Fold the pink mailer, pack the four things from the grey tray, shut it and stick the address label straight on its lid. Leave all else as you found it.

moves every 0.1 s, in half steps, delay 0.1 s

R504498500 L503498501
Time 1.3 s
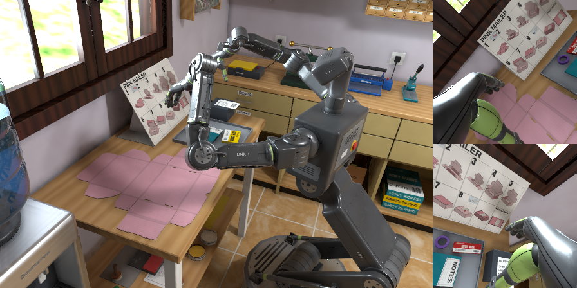C531 R504637631500600501423500564096t515488623i521606624m504606625r487607622l472604602e592616635 L477638543500600500577500437096t515512623i521394624m504394625r487393622l472396602e495647479

R504494500 L503492501
R503482501e497484499 L504480500e500484500
R502464499e497466499 L504464500e501468497
R504450499e499454498 L504452499e499456498
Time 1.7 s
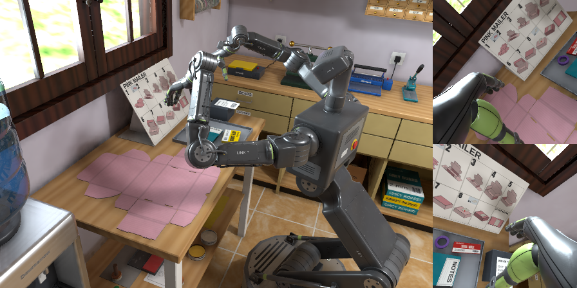C531 R504635631500600501423500564096t515488623i521606624m504606625r487607622l472604602e592615635 L477635543500600500577500437096t515512623i521394624m504394625r487393622l472396602e495646479

R504444500e498452494 L502444499e500452504
R503448501e498454494 L503446501e500452504
R503452501e497458497 L503452501e499456503
R503456501e497460499 L504456500e500460500
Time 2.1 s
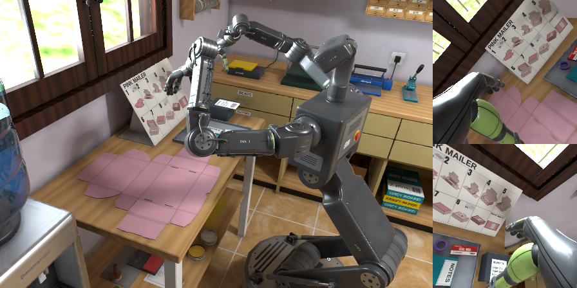C531 R504624631500600501423500564096t515488623i521606624m504606625r487607622l472604602e592605635 L477624543500600500577500437096t515512623i521394624m504394625r487393622l472396602e495635480

R504458500e500460500 L504458500e499460498
R504458499e499460498 L504458500e499460498
R504460500e498462501 L504460499e499462498
R504470500e500466504 L504470499e502468493
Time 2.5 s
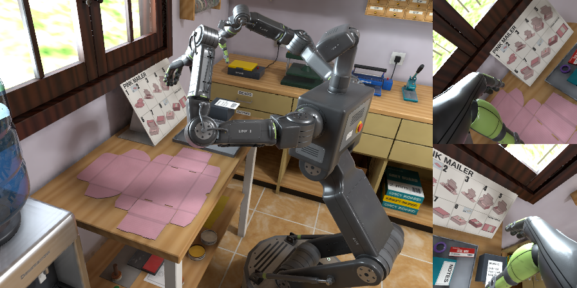C531 R504615631500600501423500564096t515488623i521606624m504606625r487607622l472604602e592596635 L477615543500600500577500437096t515512623i521394624m504394625r487393622l472396602e495626480

R503486501
L503496501
hold
hold
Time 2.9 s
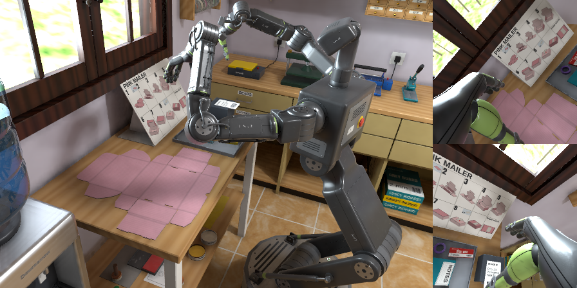C531 R504613631500600501423500564096t515488623i521606624m504606625r487607622l472604602e592591635 L477613543500600500577500437096t515512623i521394624m504394625r487393622l472396602e495622479

hold
hold
B500505503
B499513509
B499522515
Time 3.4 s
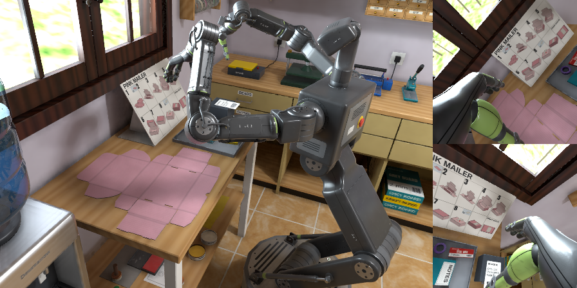C531 R503612631500600500423500564096t515488623i521606624m504606625r487607622l472604602e591591635 L477613542500600500578500437096t515512623i521394624m504394625r487393622l472396602e495622478

B498530521
B498539526
B497545531
B497550534
